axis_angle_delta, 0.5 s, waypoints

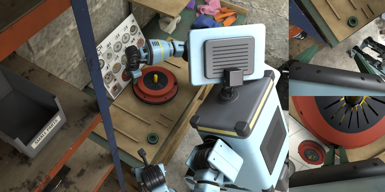R 639 -12 71, 0 0 -100, -87 50 0, 14. L 289 398 154, 33 -35 -88, -72 -70 0, 110. Base. Camera 89 724 1237, 31 -48 -82, -84 -55 0

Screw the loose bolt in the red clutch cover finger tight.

right position: 0.3 -0.3 0.1; rotation: 0.00 0.00 -1.00 37.6; gripper: 0.0
